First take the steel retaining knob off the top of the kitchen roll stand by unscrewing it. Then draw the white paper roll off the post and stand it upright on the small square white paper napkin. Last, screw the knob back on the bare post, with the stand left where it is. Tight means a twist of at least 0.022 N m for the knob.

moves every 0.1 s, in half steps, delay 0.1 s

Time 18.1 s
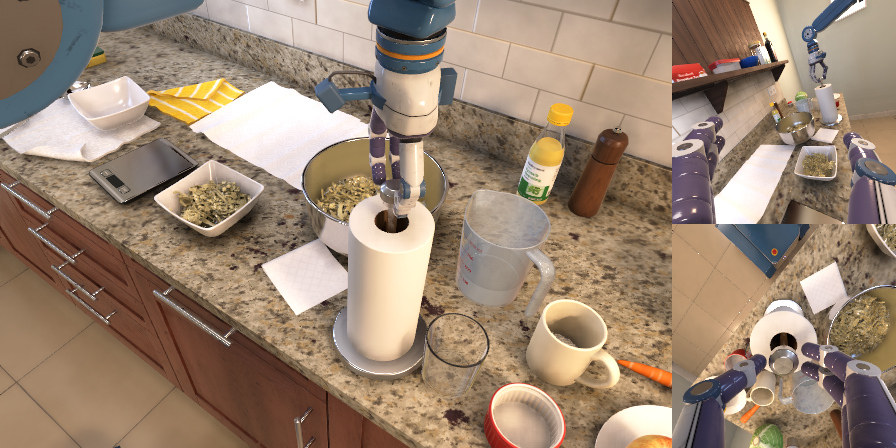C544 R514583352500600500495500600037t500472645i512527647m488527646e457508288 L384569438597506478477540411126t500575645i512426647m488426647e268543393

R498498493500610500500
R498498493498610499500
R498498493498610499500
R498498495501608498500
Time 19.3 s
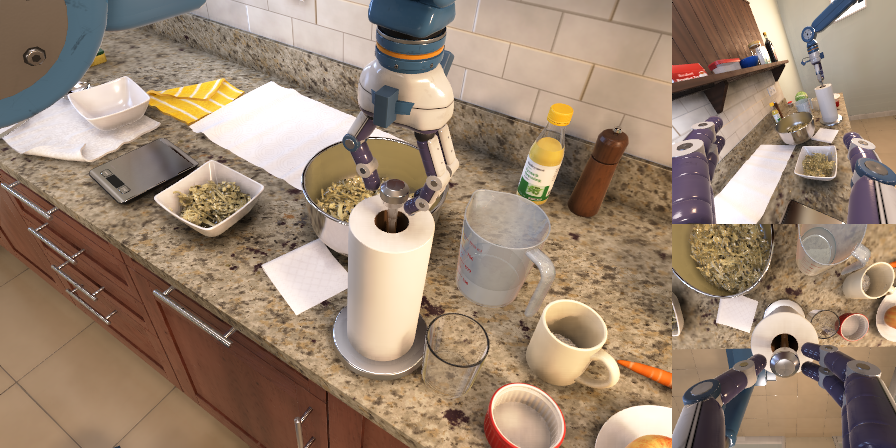C544 R514583352499600499581500442037t500472645i512527647m488527646e457508289 L384569438597506478477540411126t500575645i512426647m488426647e268543393

hold
Rt500504500i500494500m500495500
hold
Rt500504500
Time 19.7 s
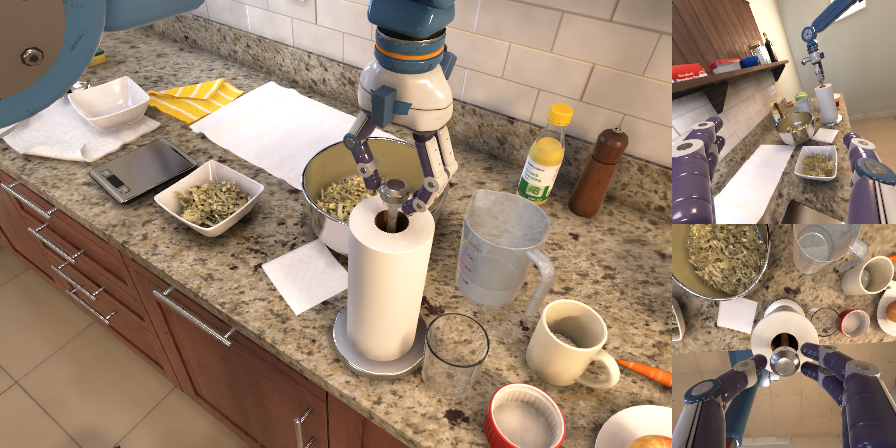C544 R514583352499600500580500440034t500474645i512525647m488525646e458508288 L384569438597506478477540411126t500575645i512426647m488426647e268543393

Rt500504500i500494499m500495500
Rt500504500i500494500m500496500
Rt500504500m500496500
R498496495t500502500i500498500m500499500
R498496495t500507498i500495498m500495499
R498496495t500512496i500491496m500492497
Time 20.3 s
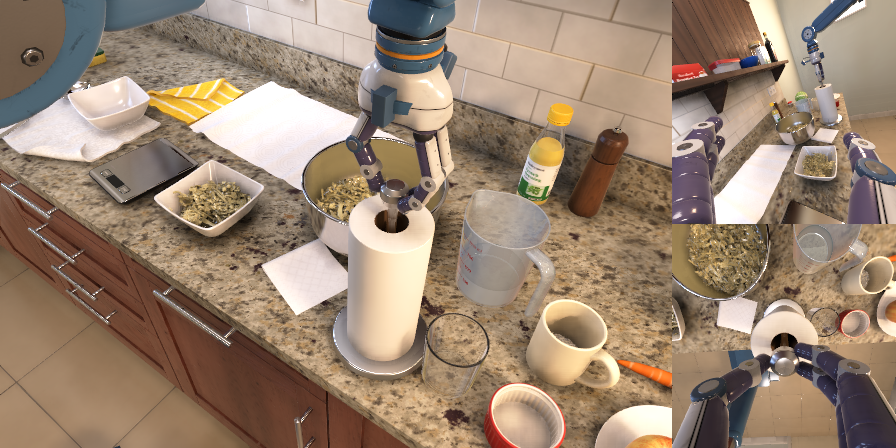C544 R514583352499600500580500440025t500478646i512520647m488520647e457508289 L384569438597506478477540411126t500575645i512426647m488426647e268543393

Rt500513495i500490496m500490496
Rt500514495i500489496m500489496
Rm500490497
R498494495501494498500
R498494495501456498500
R498496493500416500500
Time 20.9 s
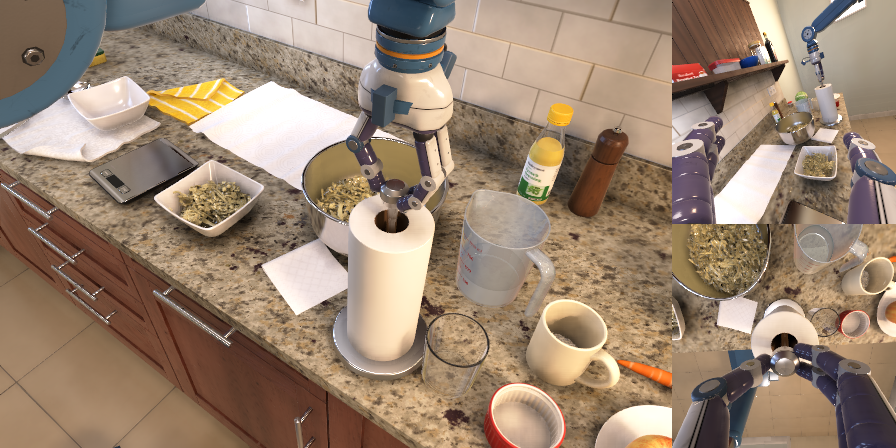C544 R514583352499600500581500442023t500479645i512519647m488519646e457508289 L384569438597506478477540411126t500575645i512426647m488426647e268543393

R498496493500394500500
R498496495500390500500
R498496495500388500500
R498498495500392500500
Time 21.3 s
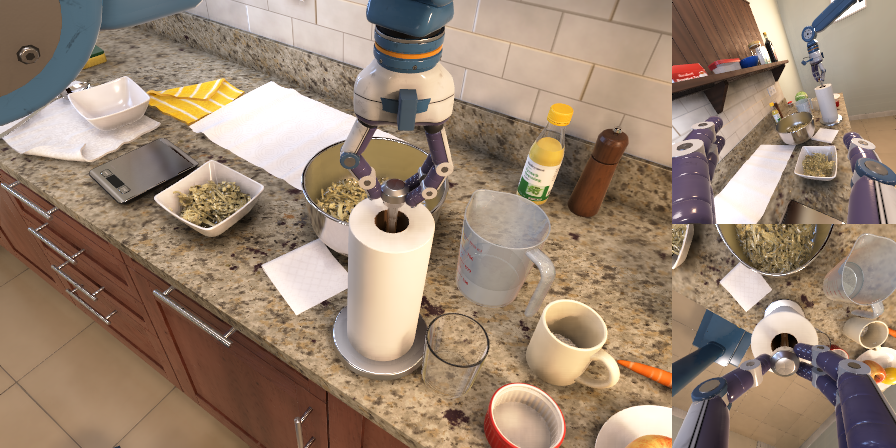C544 R514583352500600499600500507023t500479645i512519647m488519646e457508288 L384569438597506478477540411126t500575645i512426647m488426647e268543393

R498498495500390500500
R498496495500390500500
R499496496500390500500
R499496496500390500500
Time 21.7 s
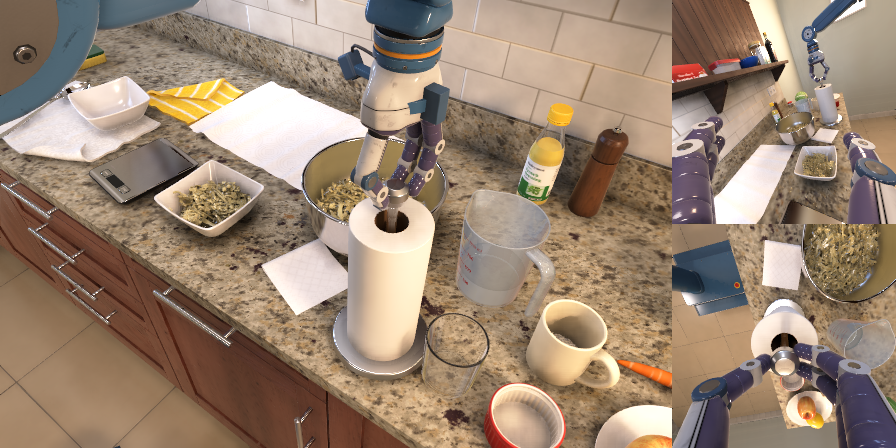C544 R514583352500600500565500576023t500479645i512519647m488519646e457508288 L384569438597506478477540411126t500575645i512426647m488426647e268543393

R498496495500388500500
R498496495500390500500
R498496495500390500500
R498496495500390500500
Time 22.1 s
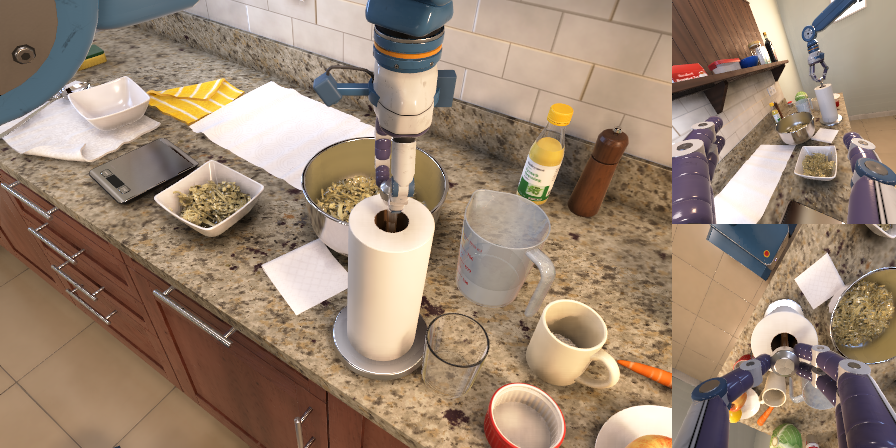C544 R514583352500600500490500600023t500479645i512519647m488519646e457508288 L384569438597506478477540411126t500575645i512426647m488426647e268543393

R497496497500392500500
R497496497500390500500
R498496495499390502500
R496496494499392502500
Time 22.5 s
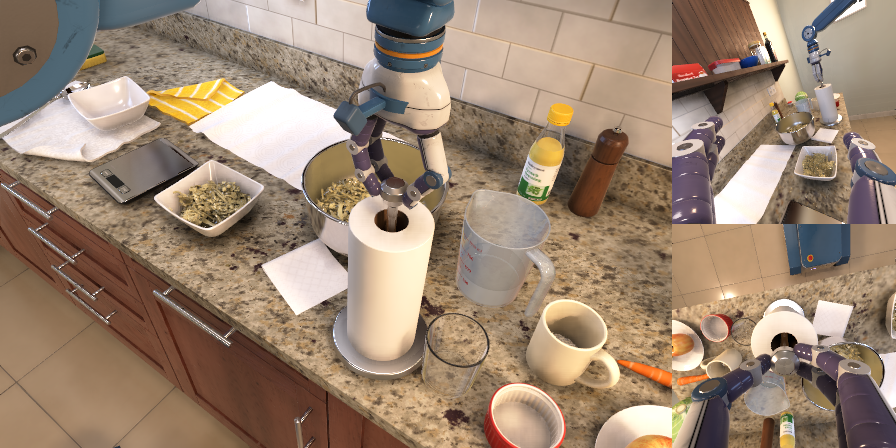C544 R514583352500600500421500562023t500479645i512519647m488519646e457508288 L384569438597506478477540411126t500575645i512426647m488426647e268543393

R496494494500390500500
R496494494500390500500
R496496494500390500500
R496496494500398500500
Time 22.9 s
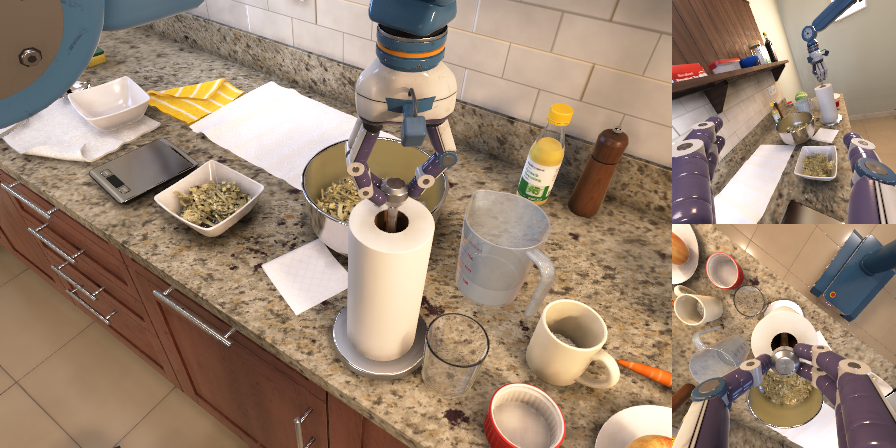C544 R514583352500600500401500487023t500479645i512519647m488519646e457508288 L384569438597506478477540411126t500575645i512426647m488426647e268543393

R498498495500434500500
R498498495500474500500
hold
hold
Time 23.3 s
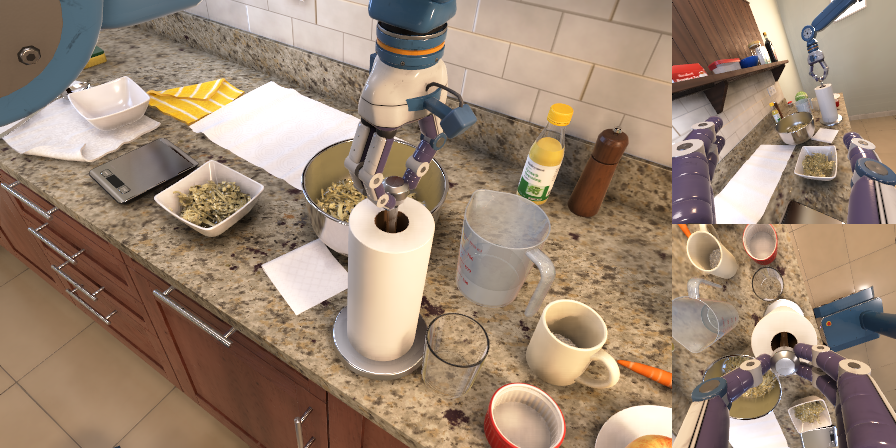C544 R514582352500600500419500441023t500479645i512519647m488519646e457508288 L384569438597506478477540411126t500575645i512426647m488426647e268543393

R496484494
R496472494500504500500
R492464493500510500500
R485466493502518501500
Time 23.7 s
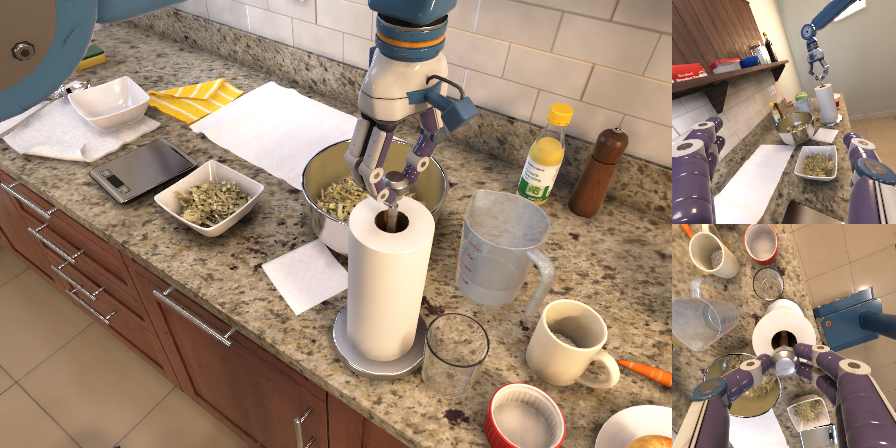C544 R514580352500600500419500442023t500479645i512519647m488519646e457507288 L384569438597506478477540411126t500575645i512426647m488426647e268543393

R469478492500526500500
R457494490500532500500
R453502490500536500500
R456506492500536500500
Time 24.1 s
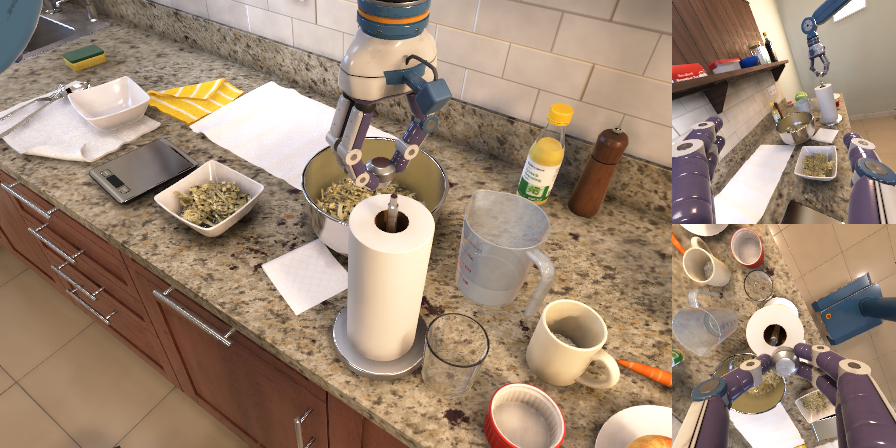C544 R509576351500600500410500456023t500479645i512519647m488519646e453504286 L384569438597506478477540411126t500575645i512426647m488426647e268543393

R456510492500536500500
R455514491500536500500
R453520490500536500500
R452524492500536500500
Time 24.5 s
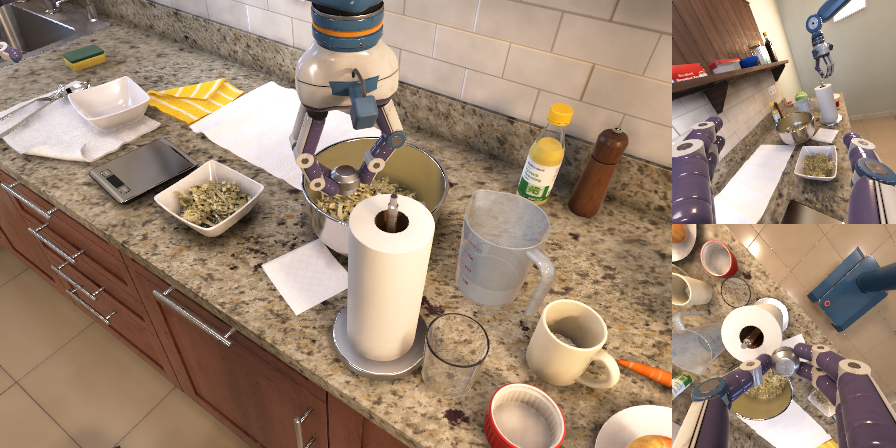C544 R500578351500600500402500481022t500479645i512519647m488519646e447501283 L384569438597506478477540411126t500575645i512426647m488426647e268543393

R456528492500536500500
R463532492501536503500
R468540493501536503500
R473548493500536500500
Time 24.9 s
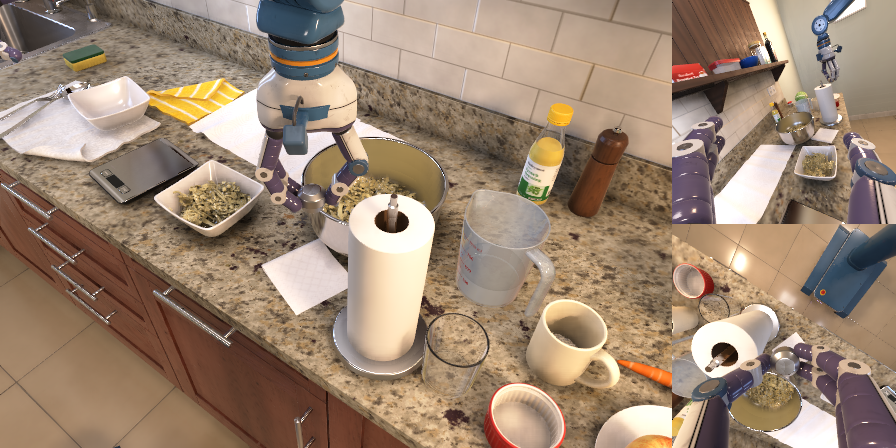C544 R491585350500600500400500507022t500479645i512519647m488519646e443499283 L384569438597506478477540411126t500575645i512426647m488426647e268543393

R475556494500536500500
R477560494500536500500
R481564494500536500500
R487568494500536500500
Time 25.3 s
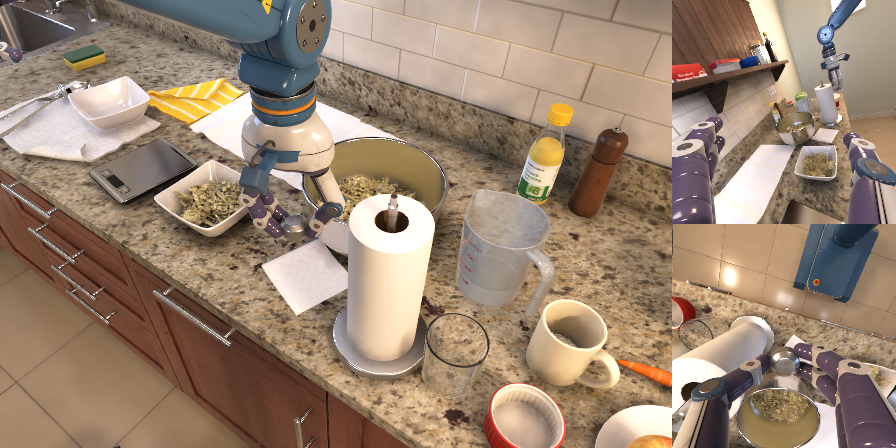C544 R486597350500600500406500533022t500479645i512519646m488519646e443499286 L384569438597506478477540411126t500575645i512426647m488426647e268543393

R491570495502536501500
R494574494502534501500
R494580494500532500500
R496586494500526500500
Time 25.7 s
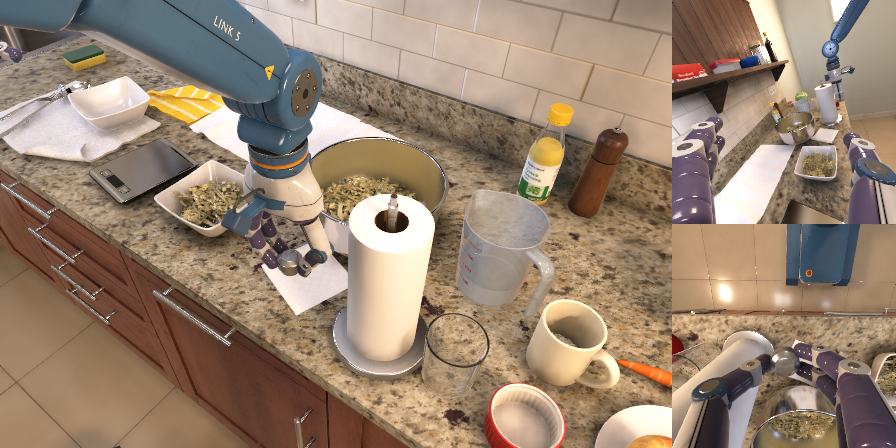C544 R484612350500600500417500556022t500479645i512519646m488519646e447502291 L384569438597506478477540411126t500575645i512426647m488426647e268543393

R498596495501514498500
R500602494
R500600494
R500592494
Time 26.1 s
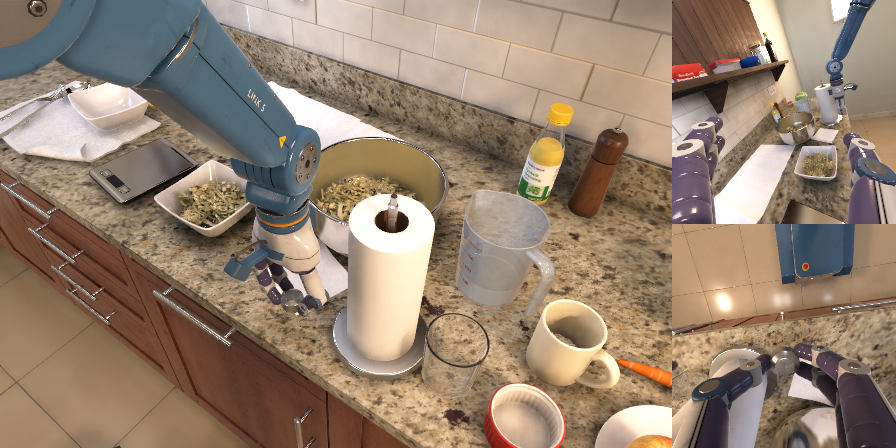C544 R483632350500600500425500566022t500479645i512518646m488519646e454510301 L384569438597506478478540411126t500575645i512426647m488426647e268543393

R500570494
R500544494
R501520492
hold
